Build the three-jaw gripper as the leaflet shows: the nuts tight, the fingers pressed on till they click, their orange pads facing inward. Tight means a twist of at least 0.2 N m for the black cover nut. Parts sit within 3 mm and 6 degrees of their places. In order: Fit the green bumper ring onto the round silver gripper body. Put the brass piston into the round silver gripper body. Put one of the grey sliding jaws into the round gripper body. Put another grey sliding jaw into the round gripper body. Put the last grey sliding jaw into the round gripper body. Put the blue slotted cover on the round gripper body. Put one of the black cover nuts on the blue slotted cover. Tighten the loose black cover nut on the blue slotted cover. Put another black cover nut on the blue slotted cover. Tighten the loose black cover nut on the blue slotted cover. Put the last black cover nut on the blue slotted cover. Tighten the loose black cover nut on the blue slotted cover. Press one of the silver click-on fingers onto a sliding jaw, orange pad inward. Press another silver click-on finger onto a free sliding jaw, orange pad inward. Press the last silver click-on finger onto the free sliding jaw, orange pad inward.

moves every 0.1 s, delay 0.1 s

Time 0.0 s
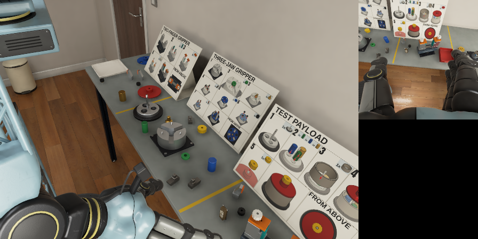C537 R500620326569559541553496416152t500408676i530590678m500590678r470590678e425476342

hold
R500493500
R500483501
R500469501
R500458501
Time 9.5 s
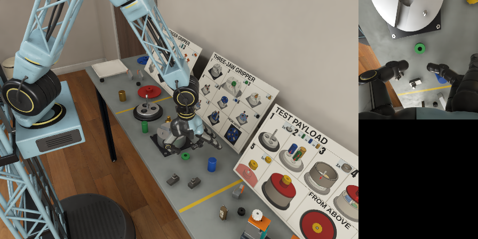C537 R509682438502600504596497529038t500466663i530622659m500528658r470623658e446514431

R501513514t500497496
Rm500503501r500501499
R500501500t500499499
Rt500500499
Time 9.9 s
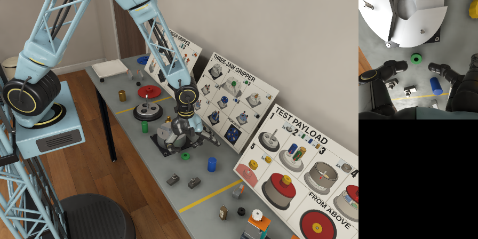C537 R509687443503600501594497534047t500463659i530624657m500534660r470624657e450517436

R500500500
hold
hold
R499508499
R499516498
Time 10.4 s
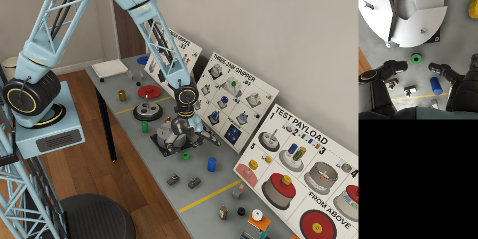C537 R509687443503600501594496534047t500463658i530625657m500534660r470624657e450517436

R498520498499500500500
R499519499
R499515500
R500511500
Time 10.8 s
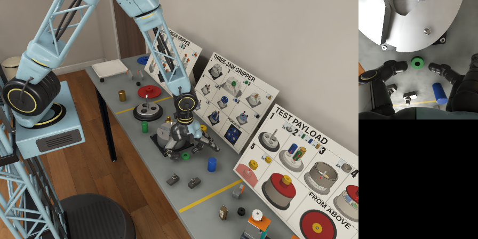C537 R509695442503600501594497534048t500463658i530625657m500534660r470624657e456521437

R500506499
R499502500
hold
Rt500501500m500498500
Rt500504500m500495500
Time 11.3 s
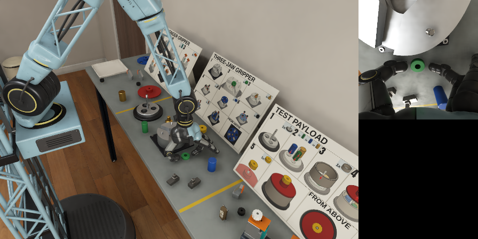C537 R509697442503600501594497534047t500464657i530625657m500534660r470624657e458523437

hold
Rm500495500
Rt500505500m500495500
Rt500505500m500495500
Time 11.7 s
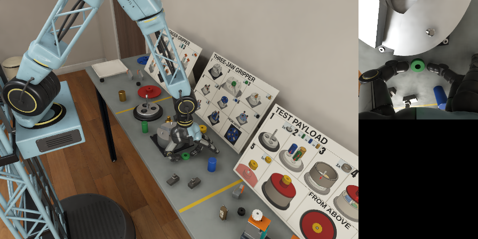C537 R509697442503600501594497534039t500467657i530625657m500530660r470624657e458523437

Rm500495500
Rt500504500m500495500
Rt500499500i500499501m500498499r500499501
Rt500501499i500495504m500496498r500495504
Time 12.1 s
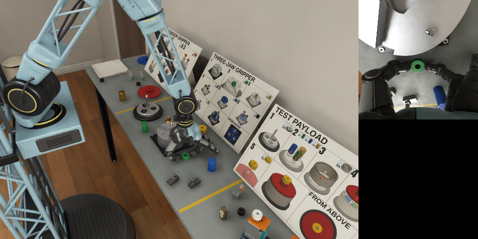C537 R509697442503600501594497534031t500471658i530625657m500525661r470624657e458523437

Ri500493506r500493506
Rt500503499i500492506m500495498r500492506
Ri500492506r500492506
Ri500492506r500492506
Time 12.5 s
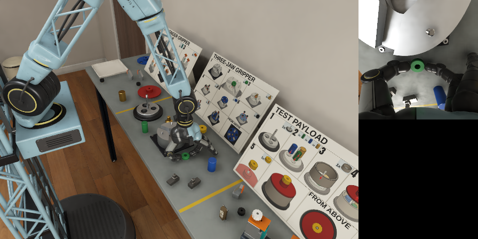C537 R509697442503600501594497534030t500470657i530617663m500524660r470617663e458523437

Ri500493505r500493505
R500498500i500493505r500492505
R500491500i500492505r500492505
R500483500i500492505r500493505
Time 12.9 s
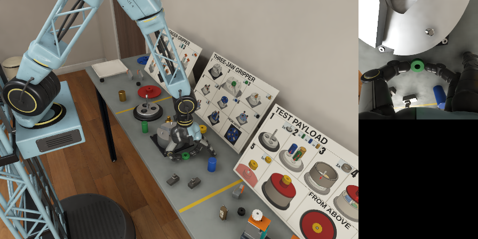C537 R509696442504600501594496534030t500470658i530610668m500524660r470609668e458523437

R500479500
R500481500
R500488500
hold
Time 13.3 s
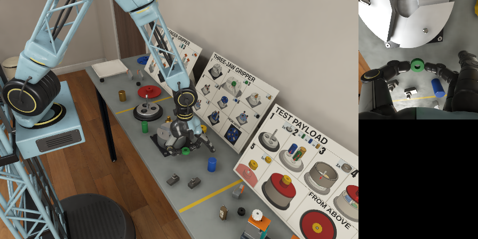C537 R509689442504600501594496534030t500470658i530604672m500524660r470604672e452518437

hold
hold
R499490501
R497479503
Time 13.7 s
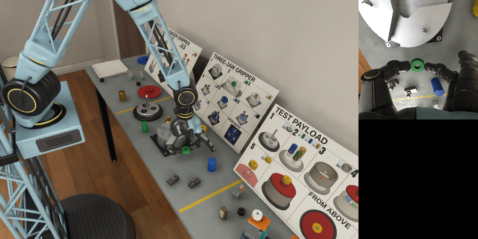C537 R509688442503600501594497534030t500470658i530603672m500524660r470604672e451518437

R492468510500503500500
R486464519500506501500
R480467530500510501500
R475476536500513502500
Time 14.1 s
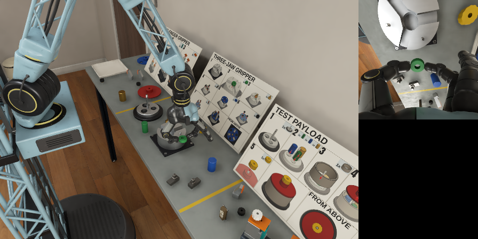C537 R505675448503600500596497528030t500470658i530603672m500524660r470604672e441511439

R476488540500516502500
R481497539499518503500
R487507530499514502500
R493512518500508501500
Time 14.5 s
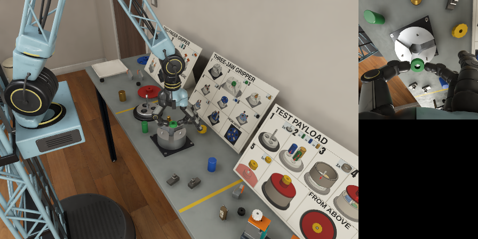C537 R496671463501600499600499505030t500470658i530603672m500524660r470604672e431506449

R497510507
hold
hold
hold
